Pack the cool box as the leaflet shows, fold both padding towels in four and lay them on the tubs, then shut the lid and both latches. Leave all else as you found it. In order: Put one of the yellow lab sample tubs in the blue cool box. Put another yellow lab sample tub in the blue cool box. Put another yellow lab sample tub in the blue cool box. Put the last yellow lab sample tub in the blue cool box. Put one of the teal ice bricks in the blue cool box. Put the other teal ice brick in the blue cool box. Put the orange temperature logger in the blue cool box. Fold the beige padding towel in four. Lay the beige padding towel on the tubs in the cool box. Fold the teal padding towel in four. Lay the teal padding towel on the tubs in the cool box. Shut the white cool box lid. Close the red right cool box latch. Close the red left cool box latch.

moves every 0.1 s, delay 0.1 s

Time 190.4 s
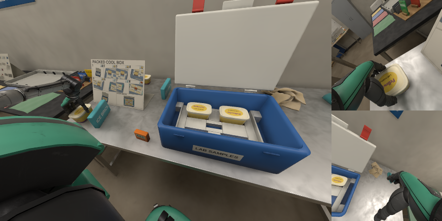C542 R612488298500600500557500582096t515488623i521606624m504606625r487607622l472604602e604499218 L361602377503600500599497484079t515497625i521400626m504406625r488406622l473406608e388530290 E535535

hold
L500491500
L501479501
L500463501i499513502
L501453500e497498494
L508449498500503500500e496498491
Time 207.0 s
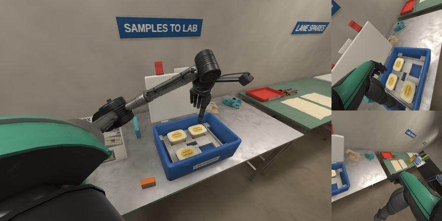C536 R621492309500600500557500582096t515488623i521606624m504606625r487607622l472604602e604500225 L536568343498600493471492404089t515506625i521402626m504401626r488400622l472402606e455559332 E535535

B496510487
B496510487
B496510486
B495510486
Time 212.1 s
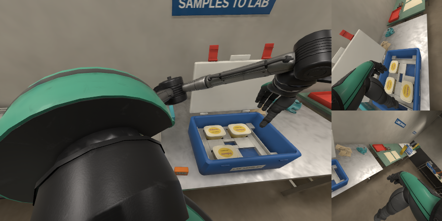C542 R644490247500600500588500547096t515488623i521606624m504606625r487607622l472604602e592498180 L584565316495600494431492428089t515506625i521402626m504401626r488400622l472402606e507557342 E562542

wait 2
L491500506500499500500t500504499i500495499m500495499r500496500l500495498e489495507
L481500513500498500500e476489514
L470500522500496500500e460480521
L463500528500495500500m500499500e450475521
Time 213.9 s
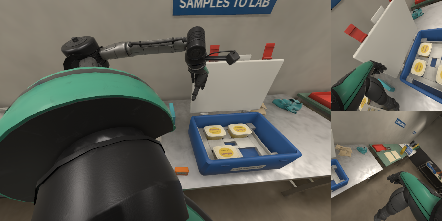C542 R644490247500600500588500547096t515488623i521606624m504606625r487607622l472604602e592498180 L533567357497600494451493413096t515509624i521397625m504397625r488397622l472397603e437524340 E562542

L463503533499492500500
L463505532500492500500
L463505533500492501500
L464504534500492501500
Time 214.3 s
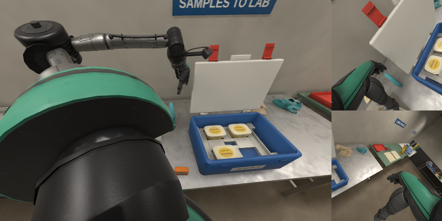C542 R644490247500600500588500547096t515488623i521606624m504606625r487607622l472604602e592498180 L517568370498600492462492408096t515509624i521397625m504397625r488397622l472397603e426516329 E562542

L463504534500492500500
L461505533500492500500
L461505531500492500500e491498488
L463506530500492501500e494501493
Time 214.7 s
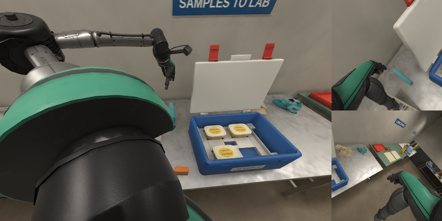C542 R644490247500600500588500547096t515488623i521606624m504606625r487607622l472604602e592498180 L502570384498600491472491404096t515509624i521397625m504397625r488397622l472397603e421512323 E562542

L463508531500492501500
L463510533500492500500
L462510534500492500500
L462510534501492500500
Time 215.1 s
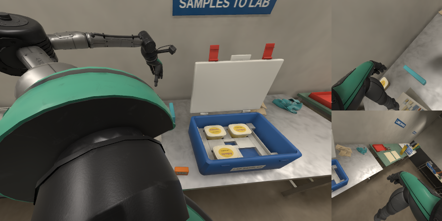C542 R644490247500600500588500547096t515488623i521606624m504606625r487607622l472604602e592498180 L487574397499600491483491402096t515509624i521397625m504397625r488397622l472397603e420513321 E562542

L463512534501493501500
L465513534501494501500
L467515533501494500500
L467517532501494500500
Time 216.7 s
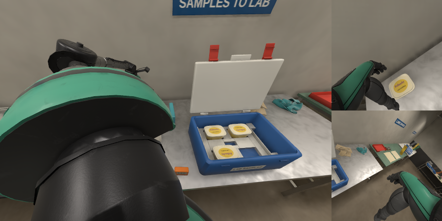C542 R644490247500600500588500547096t515488623i521606624m504606625r487607622l472604602e592498180 L448611434501600491508491401096t515509624i521397625m504397625r488397622l472397603e432528337 E562542

L499505501t500501500m500499500r500499500
L498512502t500502500i500498500m500498501r500498500l500499499
L498521502m500498500r500498500
L498527502l500499500
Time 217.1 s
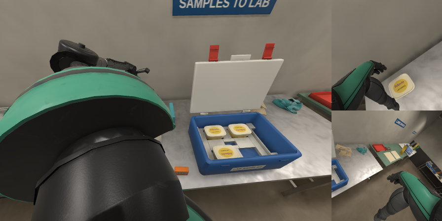C542 R644490247500600500588500547096t515488623i521606624m504606625r487607622l472604602e592498180 L448613434500600491508491401096t515511624i521396625m504396625r488396622l472397603e433529338 E562542

L498530501l500501501
L498530500
L499531500l500499500
L500531501l500499499
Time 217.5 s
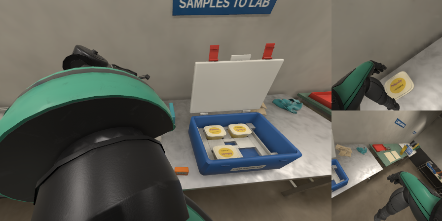C542 R644490247500600500588500547096t515488623i521606624m504606625r487607622l472604602e592498180 L447625434501600491508491401096t515511623i521395624m504395625r488394622l472397603e437533341 E562542

L500525501
L499517501
L499508500
L499502500
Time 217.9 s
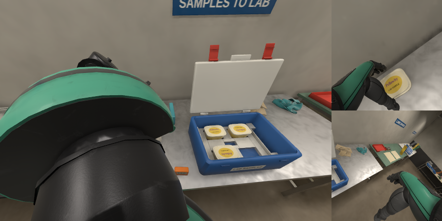C542 R644490247500600500588500547096t515488623i521606624m504606625r487607622l472604602e592498180 L447635435501600491508491401096t515511623i521395624m504395625r488394622l473399604e443538344 E562542

hold
hold
L500503500
L500507501
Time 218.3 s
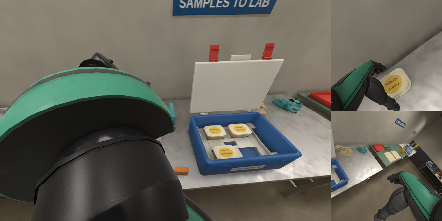C542 R644490247500600500588500547096t515488623i521606624m504606625r487607622l472604602e592498180 L446636435501600491508491401096t515511623i521395624m504395625r488394622l473400604e443539345 E562542

L500512501
L499515500
L500517499
L500516499
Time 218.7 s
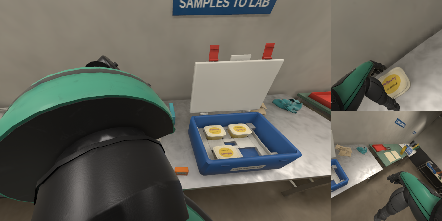C542 R644490247500600500588500547096t515488623i521606624m504606625r487607622l472604602e592498180 L447640435501600491508491401096t515511623i521395624m504395625r488394622l473400604e446542346 E562542

L500513500
L500510500
hold
L499502500
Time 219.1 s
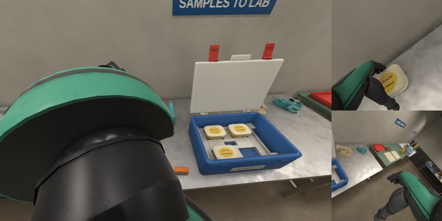C542 R644490247500600500588500547096t515488623i521606624m504606625r487607622l472604602e592498180 L447646435501600491508491401096t515511623i521395624m504395625r488394622l473400604e450546347 E562542

hold
hold
Lt500494501i500506501m500503500r500502500l499504502
Lt500488501i500512501m500509500r500508500l500508504
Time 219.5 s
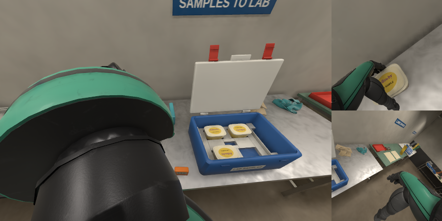C542 R644490247500600500588500547096t515488623i521606624m504606625r487607622l472604602e592498180 L446646435501600491508491401096t515511623i521395624m504395625r488394622l473400604e450547347 E562542

Lt500485501i500514501m500513500r500512500l500505503
Li500501500m500512500r500511500l500505502
Lt499500500i501500500m499500500r500507500l500501500
Lt500491501i500505501m500498500
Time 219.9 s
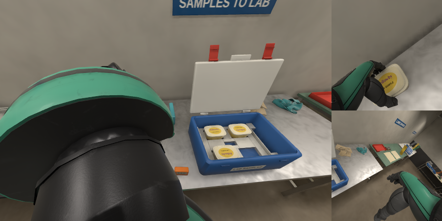C542 R644490247500600500588500547096t515488623i521606624m504606625r487607622l472604602e592498180 L446647435500600491508491401080t515500624i521405625m504406625r488406622l473407608e450547346 E562542

Lt500480501i500514501m500501500r500501500l500499500
Lt501472500i499514501m500506500r500503500
Lr500504500
Lt501473498i500514500m500506500l500502501
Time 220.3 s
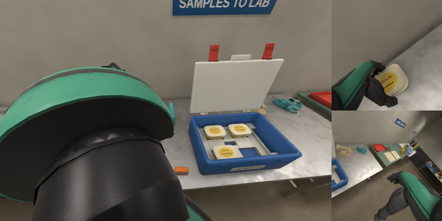C542 R644490247500600500588500547096t515488623i521606624m504606625r487607622l472604602e592498180 L446647435500600491508491401077t515499625i521407626m504406625r488407622l473407608e450547347 E562542

Ll500502501
Li500515501r500505500l500501500
Lt500474499l500501500
Lt499474499l500502501
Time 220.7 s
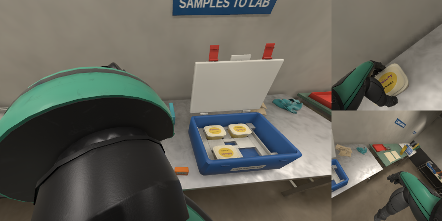C542 R644490247500600500588500547096t515488623i521606624m504606625r487607622l472604602e592498180 L446647435500600491508491401076t516498624i521407625m504407625r487408622l472408608e450547346 E562542

hold
hold
L500489500
L500478499
L498464499t498473499r501505500l501501500
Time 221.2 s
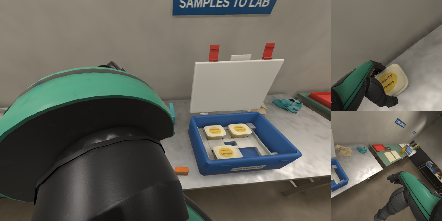C542 R644490247500600500588500547096t515488623i521606624m504606625r487607622l472604602e592498180 L447644434500600491508491401076t516498624i521407625m504407625r487408622l472408608e450546346 E562542

L499454498
L500446498
L503444498e471478484
L504445498
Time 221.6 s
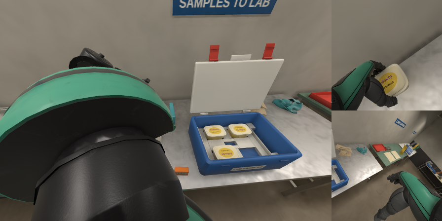C542 R644490247500600500588500547096t515488623i521606624m504606625r487607622l472604602e592498180 L446626434500600491508491401076t515498624i521407625m504407625r488408621l473408608e439535342 E562542

L505447496
L505449493
L506449491
L510450489500502499500l499500500
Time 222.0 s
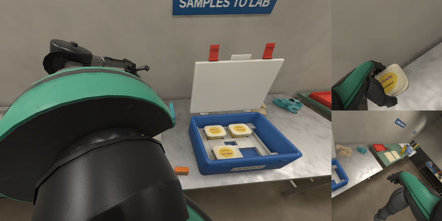C542 R644490247500600500588500547096t515488623i521606624m504606625r487607622l472604602e592498180 L448605432500600491508491401076t515498624i521407625m504407625r488408621l473408608e430527335 E562542

L515450487500503499500
L519453484499504499500
L521457480499504500500
L525462477499505500500
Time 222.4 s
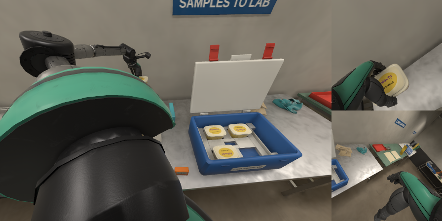C542 R644490247500600500588500547096t515488623i521606624m504606625r487607622l472604602e592498180 L454586427500600492504492400076t515498624i521407625m504407625r488408621l472407608e424521329 E562542

L530467474499505500500
L534475470499505499500e492494489
L537483465499506499500e492496489
L537490463499506500500l501501501
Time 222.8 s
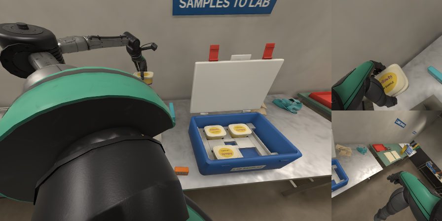C542 R644490247500600500588500547096t515488623i521606624m504606625r487607622l472604602e592498180 L466575416500600491498491400076t515498624i521407625m504407625r488408621l472407608e421517324 E562542

L536495463499506500500
L535496463499506500500
L535496462499506499500
L533496461499506500500
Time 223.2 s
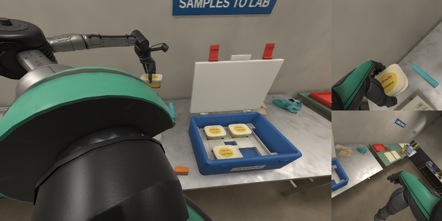C542 R644490247500600500588500547096t515488623i521606624m504606625r487607622l472604602e592498180 L481573401499600491490491401076t515498624i521407625m504407625r488408621l473408608e418515320 E562542

L533495462500506500500
L534495463499505500500
L536495464499505499500
L536499463499504499500
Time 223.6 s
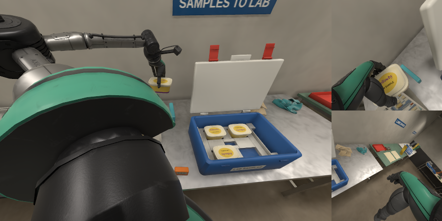C542 R644490247500600500588500547096t515488623i521606624m504606625r487607622l472604602e592498180 L494571386498600492483491402076t515498624i521407625m504407625r488408621l473408608e418513319 E562542

L536503463499503500500e508506514
L534507465499502500500e511509518
L534511468500502500500
L534515468500502500500
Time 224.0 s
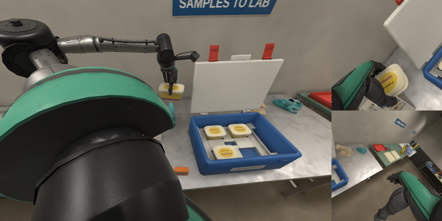C542 R644490247500600500588500547096t515488623i521606624m504606625r487607622l472604602e592498180 L509573371498600491479491403076t515498624i521407625m504407625r488408621l473408608e422515324 E562542

L536516467500503500500
L537516468
L538516470499502500500
L539516472
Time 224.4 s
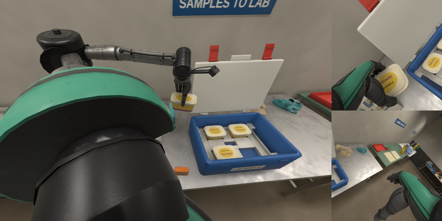C542 R644490247500600500588500547096t515488623i521606624m504606625r487607622l472604602e592498180 L524580358498600492476491403076t515498624i521407625m504407625r488408621l473408608e431521335 E562542

L540515474t501473499r500505500
L541514475500498499500
L542514477500496499500
L542514479500495500500
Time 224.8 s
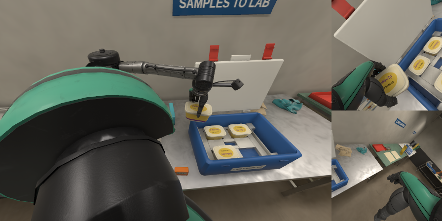C542 R644490247500600500588500547096t515488623i521606624m504606625r487607622l472604602e592498180 L540587348499600491477491403076t515498624i521407625m504407625r488408621l473408608e449535347 E562542

L542514482500494500500
L544513484500494500500
L545514485500495500500e557526495
L546513485501495500500e555520492
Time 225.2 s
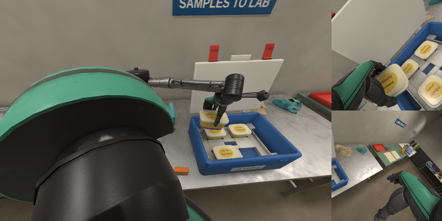C542 R644490247500600500588500547096t515488623i521606624m504606625r487607622l472604602e592498180 L558593341499600490485490402076t515498625i521407625m504407625r488408621l473408608e472552350 E562542

L547512485501495499500
L548512485500494499500
L548513485500494499500
L547514486500494499500
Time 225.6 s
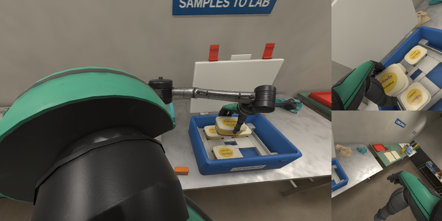C542 R644490247500600500588500547096t515488623i521606624m504606625r487607622l472604602e591498180 L578599335499600490493490401076t515498625i521407625m504407625r488408621l473408608e494560345 E562542

L547514488501495500500
L547512490501495500500
L548511491500496499500
L548511493500496498500e541493469
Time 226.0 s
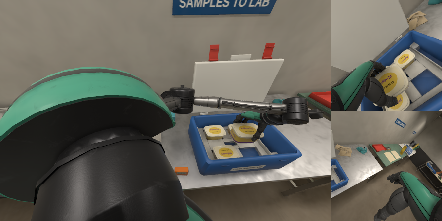C542 R644490247500600500588500547096t515488623i521606624m504606625r487607622l472604602e591498180 L597605330499600491501491400076t515498625i521407625m504407625r488408621l473408608e514563335 E562542

L548513494500496499500e541490464
L542519496501496499500e537492462
L534529497501496499500
L520538499
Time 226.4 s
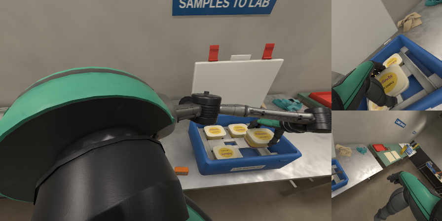C542 R644490247500600500588500547096t515488623i521606624m504606625r487607622l472604602e591498180 L616613328499600491507491401076t515498625i521407625m504407625r488408621l473408608e531560320 E562542

L509542499
L501538501
L499527501
L499514501
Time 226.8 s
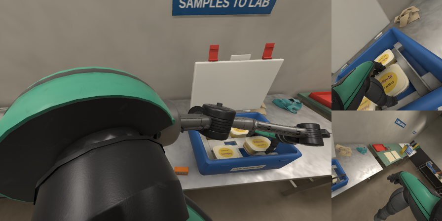C542 R644490247500600500588500547096t515488623i521606624m504606625r487607622l472604602e591498180 L620629327500600491508491401076t515498625i521407625m504407625r488408621l473408608e537562308 E562542

L500504500500500499500
hold
hold
hold
L499500499
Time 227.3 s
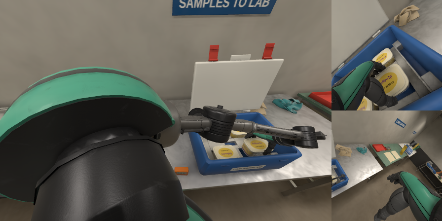C542 R644490247500600500588500547096t515488623i521606624m504606625r487607622l472604602e591498180 L620632327501600491508491401076t515498625i521407625m504407625r488408621l473408608e537564307 E562542

L499502497499499500500
L499504495499498500500
L499504495499498500500
L499504495499499500500
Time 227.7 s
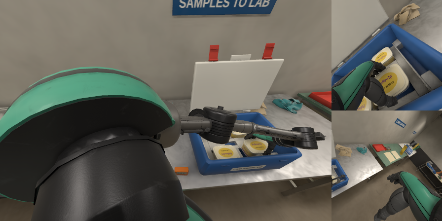C542 R644490247500600500588500547096t515488623i521606624m504606625r487607622l472604602e591498180 L620633326501600490509490401076t515498625i521407625m504407625r488408621l473408608e537564305 E562542

L499502497499499500500
L499500498
hold
hold
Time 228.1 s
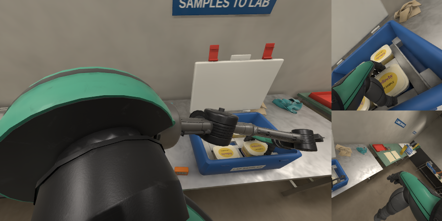C542 R644490247500600500588500547096t515488623i521606624m504606625r487607622l472604602e591498180 L619635325501599489511489401076t515498625i521407625m504407625r488408621l473408608e538564304 E562542

Lt499473499r500506501l499500500
hold
L500499500
L500500500r500504500l501501501
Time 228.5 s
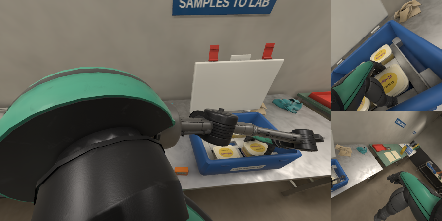C542 R644490247500600500588500547096t515488623i521606624m504606625r487607622l472604602e591498180 L619635325501599489511489401076t515498624i521407625m504407625r487408622l472408608e538564304 E562542

L500502499
L500504499
L499505500l500502501
L499505500
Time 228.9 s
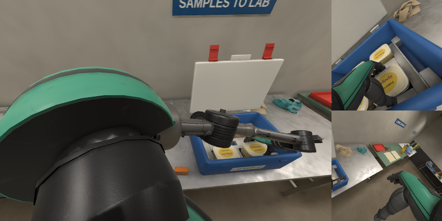C542 R644490247500600500588500547096t515488623i521606624m504606625r487607622l472604602e591498180 L619636324501599489511489401077t515498624i521407625m504407625r487408622l473409608e538564303 E562542

L499505499
L499506499
L499508499
L500497499
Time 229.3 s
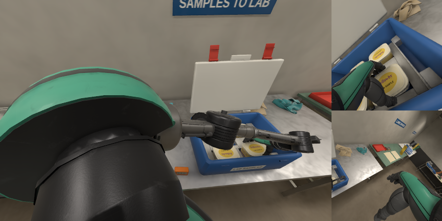C542 R644490247500600500588500547096t515488623i521606624m504606625r487607622l472604602e592498180 L620638325501599489511489401076t515497625i521407625m504407625r487408622l472408608e539565302 E562542

Lt500475499r500505500l499502501
hold
hold
hold
